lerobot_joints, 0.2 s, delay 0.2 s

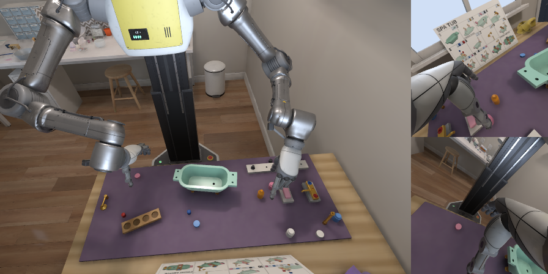R joints 47 35 -66 101 93 -92 -98, 448 -110 123, 0 0 -100, -98 20 0, 104, tips 7 -22 127, 25 124 128, 6 125 128, -11 125 125. L joints 1 44 -11 103 53 -52 5, 549 392 110, -1 -24 -97, -97 23 -4, 72, tips 9 10 133, 17 -109 135, 7 -47 80, -10 -43 72. Torso joints 895. Base. Camera 947 163 780, -69 1 -72, 6 100 -5
{"right_j1.pos": 47.2, "right_j2.pos": 35.2, "right_j3.pos": -66.2, "right_j4.pos": 100.9, "right_j5.pos": 93.2, "right_j6.pos": -92.4, "right_j7.pos": -98.5, "right_grip.pos": 100, "right_thumb_x.pos": 7.5, "right_thumb_y.pos": -21.5, "right_thumb_z.pos": 126.6, "right_index_x.pos": 24.9, "right_index_y.pos": 124.4, "right_index_z.pos": 127.7, "right_middle_x.pos": 6.2, "right_middle_y.pos": 124.7, "right_middle_z.pos": 128.0, "right_ring_x.pos": -11.1, "right_ring_y.pos": 125.2, "right_ring_z.pos": 124.5, "left_j1.pos": 0.7, "left_j2.pos": 43.6, "left_j3.pos": -11.4, "left_j4.pos": 103.2, "left_j5.pos": 53.2, "left_j6.pos": -51.9, "left_j7.pos": 4.8, "left_grip.pos": 70, "left_thumb_x.pos": 8.7, "left_thumb_y.pos": 10.3, "left_thumb_z.pos": 132.9, "left_index_x.pos": 16.5, "left_index_y.pos": -109.3, "left_index_z.pos": 135.2, "left_middle_x.pos": 6.8, "left_middle_y.pos": -47.4, "left_middle_z.pos": 80.2, "left_ring_x.pos": -10.4, "left_ring_y.pos": -42.9, "left_ring_z.pos": 71.7, "t1.pos": 894.8, "forward.pos": 0.0, "left.pos": 0.0, "turn_left.pos": 0.0}

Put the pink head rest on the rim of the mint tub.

{"right_j1.pos": 47.2, "right_j2.pos": 35.2, "right_j3.pos": -66.2, "right_j4.pos": 100.9, "right_j5.pos": 93.2, "right_j6.pos": -92.4, "right_j7.pos": -98.5, "right_grip.pos": 100, "right_thumb_x.pos": 6.9, "right_thumb_y.pos": -22.6, "right_thumb_z.pos": 126.7, "right_index_x.pos": 24.9, "right_index_y.pos": 124.5, "right_index_z.pos": 127.6, "right_middle_x.pos": 6.1, "right_middle_y.pos": 124.7, "right_middle_z.pos": 128.0, "right_ring_x.pos": -11.1, "right_ring_y.pos": 125.4, "right_ring_z.pos": 124.4, "left_j1.pos": 0.3, "left_j2.pos": 46.0, "left_j3.pos": -17.3, "left_j4.pos": 100.5, "left_j5.pos": 32.2, "left_j6.pos": -49.8, "left_j7.pos": 22.1, "left_grip.pos": 70, "left_thumb_x.pos": 9.3, "left_thumb_y.pos": 9.6, "left_thumb_z.pos": 133.5, "left_index_x.pos": 17.3, "left_index_y.pos": -111.8, "left_index_z.pos": 134.4, "left_middle_x.pos": 6.8, "left_middle_y.pos": -47.4, "left_middle_z.pos": 80.1, "left_ring_x.pos": -10.5, "left_ring_y.pos": -42.8, "left_ring_z.pos": 71.8, "t1.pos": 894.7, "forward.pos": 0.1, "left.pos": -0.1, "turn_left.pos": 0.0}
